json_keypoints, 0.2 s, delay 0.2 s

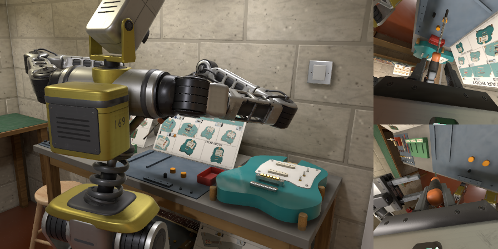R 360 -25 250, 0 66 -75, 0 -75 -66, 29. L 359 44 250, 0 -71 -70, 100 0 0, 46. Base. Camera -687 -487 503, 90 34 -26, 36 -93 1
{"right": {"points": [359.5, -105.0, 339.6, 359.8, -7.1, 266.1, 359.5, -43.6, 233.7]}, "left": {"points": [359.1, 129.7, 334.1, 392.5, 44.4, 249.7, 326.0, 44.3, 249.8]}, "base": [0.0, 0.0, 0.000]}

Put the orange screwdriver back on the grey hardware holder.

{"right": {"points": [359.7, -105.5, 339.8, 359.9, -18.2, 256.9, 359.8, -33.3, 243.5]}, "left": {"points": [359.3, 96.5, 300.5, 392.8, 11.3, 216.2, 326.4, 11.1, 216.2]}}
